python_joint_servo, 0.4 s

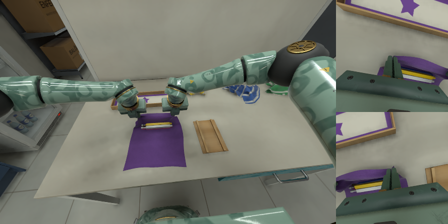R joints 109 18 -118 95 -122 71 -118, 549 -71 864, 29 0 -96, 0 -100 0, 2. L joints 102 27 -110 98 -131 79 -125, 551 111 864, 29 0 -96, 0 -100 0, 2. Torso joints 277. Base. Head -6 49. Camera 169 -8 1309, 66 -6 -75, -10 -100 0
right.servo_j([1.895, 0.310, -2.064, 1.657, -2.126, 1.241, -2.052])
right.gripper.move(0.002)
left.servo_j([1.783, 0.469, -1.915, 1.712, -2.282, 1.376, -2.177])
left.gripper.move(0.002)
torso.move(0.277)
base.move(0.000, 0.000, 0.000)
head.move(-0.097, 0.850)

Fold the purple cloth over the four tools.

right.servo_j([1.929, 0.329, -2.106, 1.842, -2.336, 1.260, -1.818])
right.gripper.move(0.004)
left.servo_j([1.802, 0.510, -1.954, 1.898, -2.470, 1.396, -1.986])
left.gripper.move(0.004)
